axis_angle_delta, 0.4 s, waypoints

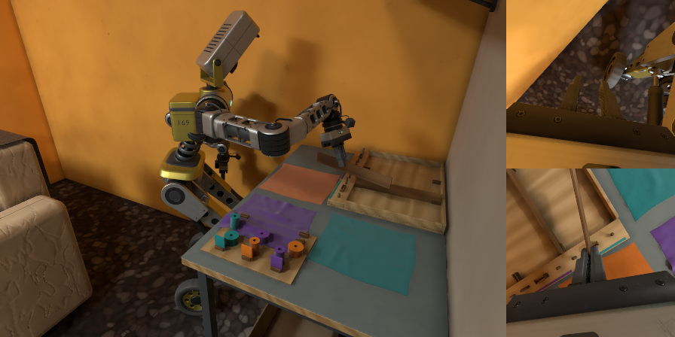R 514 -283 865, 28 -32 -91, -75 -66 0, 3. L 30 289 510, -8 14 -99, 11 -98 -15, 30. Base. Camera 204 -1258 1321, 0 90 -44, 100 0 -1

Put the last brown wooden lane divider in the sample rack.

right position: 0.1 0.0 0.0; gripper: 0.0
base: 0.0 0.0 6.3
